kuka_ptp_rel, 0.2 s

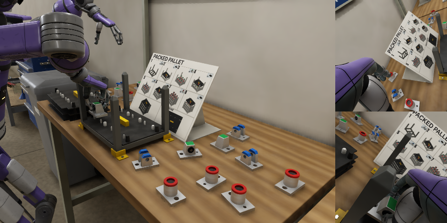R joints 122 27 -113 137 44 -68 93, 363 21 101, 0 0 -100, 86 50 0, 29, tips 15 25 124, 23 69 125, 6 69 125, -10 42 56. L joints 103 93 -51 116 99 -79 9, 402 370 309, 1 0 -100, -95 30 -1, 96, tips 15 12 123, 21 -106 124, 4 -106 125, -13 -107 122. Torso joints 466. Base. Camera 482 -972 451, 15 92 -36, 99 -16 0

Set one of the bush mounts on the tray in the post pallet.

R: PTP_REL {A1 -2.43, A2 0.14, A3 -1.25, A4 0.54, A5 -4.98, A6 -0.92, A7 1.63}
R: GRIP(14.4)
